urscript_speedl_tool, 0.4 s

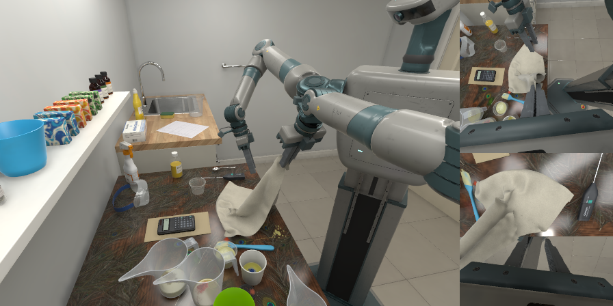R 101 559 916, 31 94 -16, 9 14 99, 45. L 182 397 688, -16 90 41, 93 0 36, 2. Camera 1508, 0 46 89, 100 0 0

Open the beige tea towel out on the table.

speedl(in_tool([0.065, -0.093, -0.071, -0.12, 0.03, -0.60]), a=5) # right
rq_move(140) # right
speedl(in_tool([0.000, 0.000, 0.000, 0.00, 0.00, 0.00]), a=5) # left
rq_move(245) # left
